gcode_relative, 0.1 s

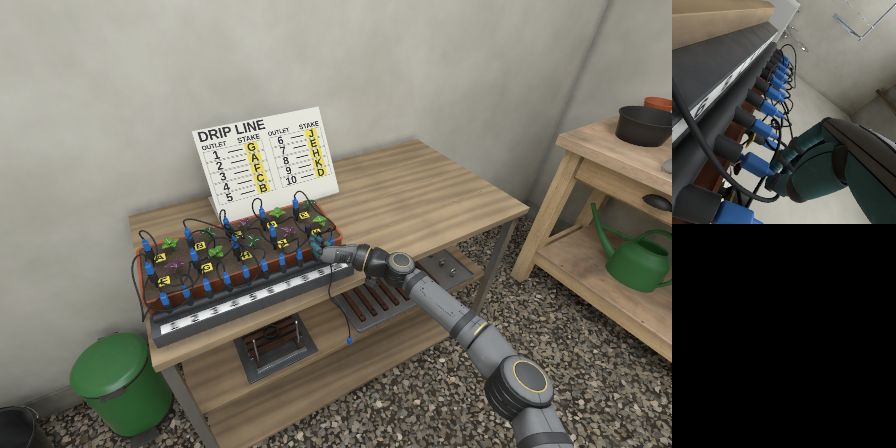R 778 91 958, 98 16 -10, -13 95 27, 0, tips 12 31 105, 18 44 105, 4 43 106. Base. Camera 152 310 1544, 71 -31 -63, -40 -92 0

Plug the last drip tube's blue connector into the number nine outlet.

G91 G1 X-0.2 Y0.0 Z-0.7 A0.0 B0.0 C0.0 S0.5
M100 (index) 0.7 -1.1 0.0
M100 (middle) -0.2 -0.9 -0.9
